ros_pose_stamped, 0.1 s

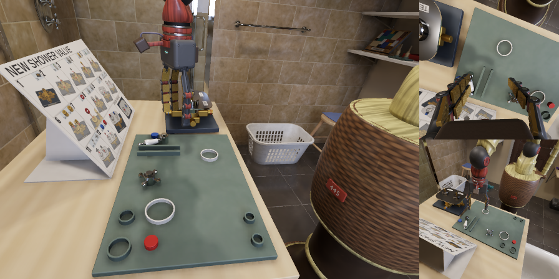R 583 -209 143, -1 -1 -100, -31 95 0, 86. Camera 631 310 372, -23 -83 -51, -97 22 8
pose: {position: {x: 0.5826, y: -0.2091, z: 0.1426}, orientation: {x: 0.158, y: -0.987, z: 0.003, w: 0.004}}
gripper: {position: 0.0857}

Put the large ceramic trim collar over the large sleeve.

pose: {position: {x: 0.5949, y: -0.1623, z: 0.1348}, orientation: {x: 0.184, y: -0.983, z: -0.001, w: 0.000}}
gripper: {position: 0.0818}
